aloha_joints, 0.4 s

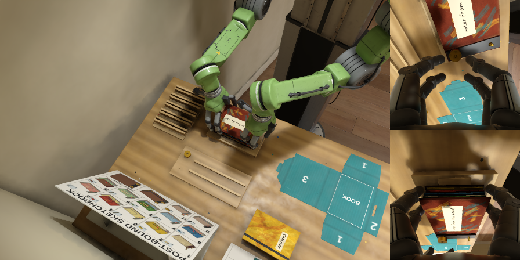R joints -8 -33 50 76 156 115 -42, 362 -97 41, -5 24 -97, -98 -22 0, 103, tips 19 -60 147, 18 60 147, -18 61 147, -18 -62 146. L joints -26 -18 32 95 127 139 146, 371 58 93, 0 0 -100, -99 10 0, 34, tips 19 25 147, 18 -25 147, -18 -25 146, -18 25 147. Torso joints 839. Base. Camera 779 252 1014, -28 -36 -89, -66 75 -9
[-0.446, -0.319, 0.555, 1.658, 2.210, 2.433, 2.550, 0.27, 0.019, 0.025, 0.147, 0.018, -0.025, 0.147, -0.018, -0.025, 0.146, -0.018, 0.025, 0.147, -0.141, -0.582, 0.871, 1.333, 2.718, 2.009, -0.731, 0.82, 0.019, -0.060, 0.147, 0.018, 0.060, 0.147, -0.018, 0.061, 0.147, -0.018, -0.062, 0.146, 0.839, 0.000, 0.000, 0.000]

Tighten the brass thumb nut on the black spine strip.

[-0.445, -0.313, 0.535, 1.658, 2.230, 2.406, 2.568, 0.27, 0.019, 0.025, 0.147, 0.018, -0.025, 0.147, -0.018, -0.025, 0.146, -0.018, 0.025, 0.147, -0.141, -0.582, 0.871, 1.333, 2.718, 2.009, -0.731, 0.83, 0.019, -0.060, 0.147, 0.018, 0.060, 0.147, -0.018, 0.060, 0.147, -0.018, -0.059, 0.147, 0.839, 0.000, 0.000, 0.000]
